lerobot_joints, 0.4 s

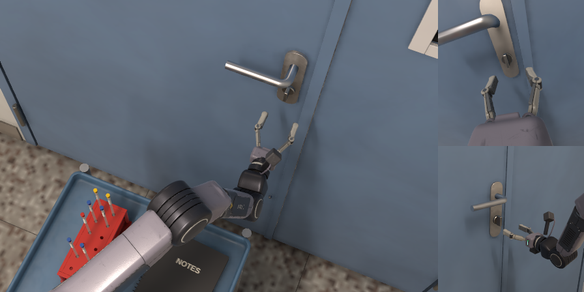R joints -18 72 79 -31 -64 15, 628 298 965, 70 71 -1, 71 -70 0, 55. Camera 209 -257 2229, 20 39 -90, 92 -39 4
{"j1.pos": -17.8, "j2.pos": 71.8, "j3.pos": 79.3, "j4.pos": -30.8, "j5.pos": -64.1, "j6.pos": 14.6, "grip.pos": 60}

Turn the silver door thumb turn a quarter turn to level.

{"j1.pos": -17.9, "j2.pos": 72.1, "j3.pos": 78.6, "j4.pos": -30.9, "j5.pos": -64.2, "j6.pos": 14.6, "grip.pos": 46}
